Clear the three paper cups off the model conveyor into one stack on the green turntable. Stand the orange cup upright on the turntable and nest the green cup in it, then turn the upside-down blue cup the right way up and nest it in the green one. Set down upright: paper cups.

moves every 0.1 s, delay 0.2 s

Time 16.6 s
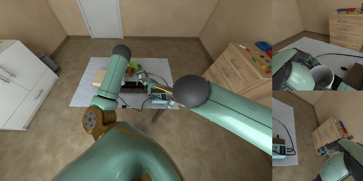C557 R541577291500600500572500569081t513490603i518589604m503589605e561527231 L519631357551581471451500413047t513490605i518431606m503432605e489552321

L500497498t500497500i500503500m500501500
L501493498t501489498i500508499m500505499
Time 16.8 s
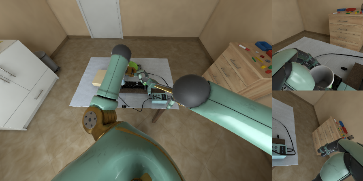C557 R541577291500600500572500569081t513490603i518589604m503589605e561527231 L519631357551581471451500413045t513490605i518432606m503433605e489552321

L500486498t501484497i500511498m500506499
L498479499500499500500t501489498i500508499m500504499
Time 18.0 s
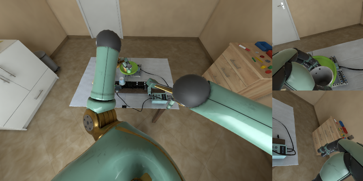C557 R541577291500600500572500569081t513490603i518589604m503589605e561527231 L486614375554584511522499402039t513487605i518436605m503436605e482538315

L477497505500487501500i501500500m501500500e502504503
L485498503500491501500t499500500e503504503
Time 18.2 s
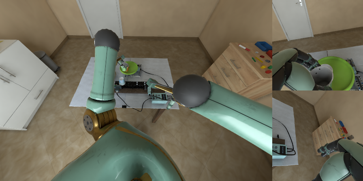C557 R541577291500600500572500569081t513490603i518589604m503589605e561527231 L479613377551584518535499406039t513487605i517435605m503436605e481537315

L492498501501495501500
hold
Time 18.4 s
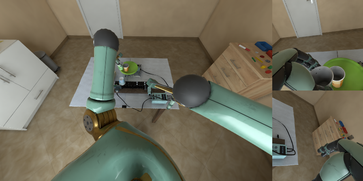C557 R541577291500600500572500569081t513490603i518589604m503589605e561527231 L472613380547585525548499412040t514487605i517435605m503436605e481538315

L500500498m499500500
Lt500499500
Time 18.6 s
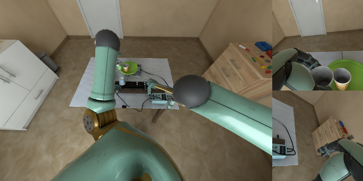C557 R541577291500600500572500569081t513490603i518589604m503589605e561527231 L470612380546585527552500414040t513488605i518435605m504435605e482538315

L501500500
L508501507499500500500
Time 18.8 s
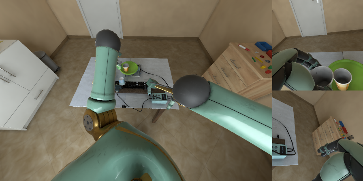C557 R541577291500600500572500569081t513490603i518589604m503589605e561527231 L470612380545585528552500414040t513488605i518435605m504435605e482538315

L515502516
L519503521499500500500
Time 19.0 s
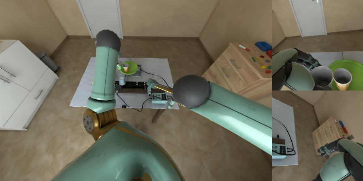C557 R541577291500600500572500569081t513490603i518589604m503589605e561527231 L470612381545585528552500414040t513488605i518435605m503435605e482538315

L520504522
L516505517
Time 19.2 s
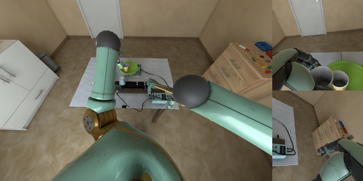C557 R541577291500600500572500569081t513490603i518589604m503589605e561527231 L473613385545585527552499414040t513488605i518435605m503435605e482540316

L510508510500499499500
L504512504
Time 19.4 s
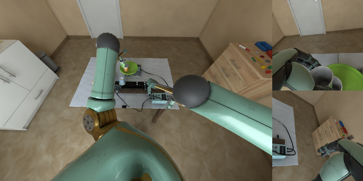C557 R541577291500600500572500569081t513490603i518589604m503589605e561527231 L477614389545585526552498414040t513488605i518435605m503435605e480542318

L501516499500500500500
L500517497
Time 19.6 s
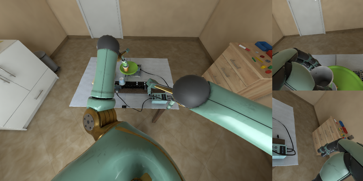C557 R541577291500600500572500569081t513490603i518589604m503589605e561527231 L480616393546585526552498415041t513488605i518435605m503435605e480544319

L500514498
L500510498
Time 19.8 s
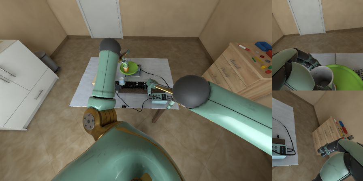C557 R541577291500600500572500569081t513490603i518589604m503589605e561527231 L480620393546585526552498415041t513488605i518435605m503435605e481547320

L500507497
L500504497t500499500
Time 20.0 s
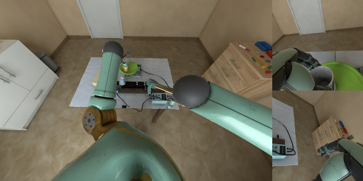C557 R541577291500600500572500569081t513490603i518589604m503589605e561527231 L480623394546585525552498415041t513488605i518435605m503435605e482550322

Lt500501500i500499500m500499500
Lt500502500i500497500m500498500
